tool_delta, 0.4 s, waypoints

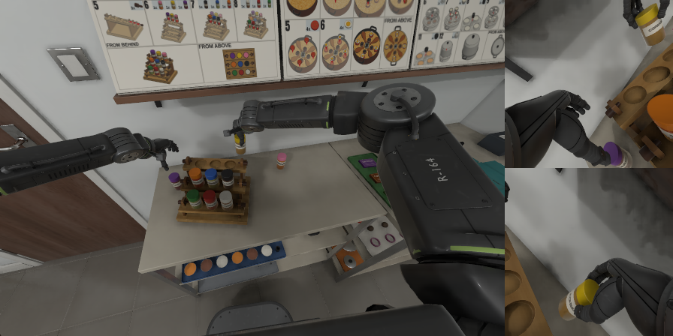R -50 398 525, -5 99 14, -35 -15 93, 36, tips 12 15 104, 18 64 105, 3 65 105, -10 59 102, -23 61 92. L -298 428 449, 2 99 15, -11 15 -98, 72, tips 12 3 105, 18 -82 105, 4 -82 105, -11 -82 102, -23 -80 90. Base. Camera 620, 0 73 68, 100 0 0

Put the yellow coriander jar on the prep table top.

R433501581500501492485t501517496i499492499m500493498r500500500l500500500 L559519482500503517499t500500500i500500501m500500501r500500500l499498499 B500500500
